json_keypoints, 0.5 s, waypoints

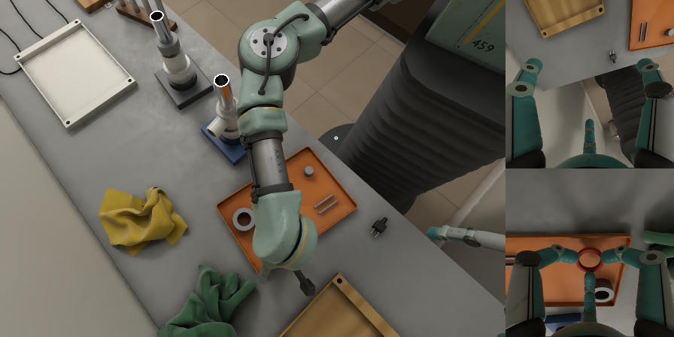R 606 -147 883, 0 1 -100, 63 -78 0, 35, tips 0 -26 132, 23 13 132, -21 12 132. L 477 106 1121, 0 0 -100, 0 -100 0, 142, tips 0 82 147, 71 -41 147, -71 -41 147. Base. Camera 657 -152 1511, -26 -22 -94, -59 81 -3
{"right": {"points": [606.0, -147.4, 1002.6, 588.7, -125.2, 882.7, 623.5, -168.2, 882.6], "thumb": [0.0, -26.3, 132.5], "index": [22.8, 13.0, 132.3], "middle": [-21.2, 12.3, 132.4]}, "left": {"points": [476.8, 105.7, 1240.6, 476.7, 24.8, 1120.5, 476.6, 186.9, 1120.6], "thumb": [0.0, 82.0, 146.6], "index": [71.1, -41.0, 146.5], "middle": [-71.1, -41.0, 146.5]}, "base": [0.0, 0.0, 0.000]}

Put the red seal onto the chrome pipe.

{"right": {"points": [574.2, -192.9, 1142.7, 561.5, -176.5, 1022.8, 587.0, -208.0, 1022.7], "thumb": [0.0, -24.3, 131.5], "index": [19.6, 11.0, 131.0], "middle": [-18.4, 11.2, 131.2]}, "left": {"points": [476.8, 105.6, 1240.5, 476.7, 24.8, 1120.3, 476.6, 186.9, 1120.7]}, "base": [0.1, 0.1, 0.000]}
